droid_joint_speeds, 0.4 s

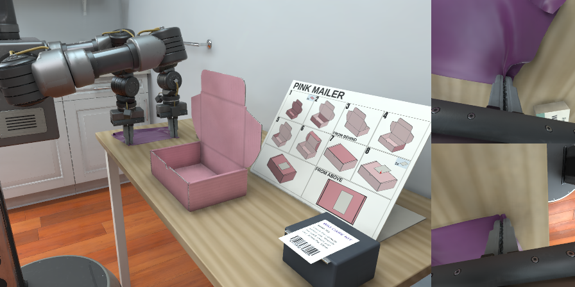R joints 101 3 -102 122 -70 1 119, 370 -12 14, 0 8 -100, -100 1 0, 3. L joints 99 -2 -106 77 -71 13 79, 545 -18 14, 0 -9 -100, 100 -2 1, 3. Torso joints 607. Base. Camera 69 -1195 425, 46 82 -34, 87 -49 0

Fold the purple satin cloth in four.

[-0.01, 0.01, -0.01, -0.04, 0.00, 0.00, -0.04, 0.95, 0.00, 0.01, 0.01, 0.04, -0.01, -0.02, 0.03, 0.95, 0.000, 0.000, 0.000, 0.000]
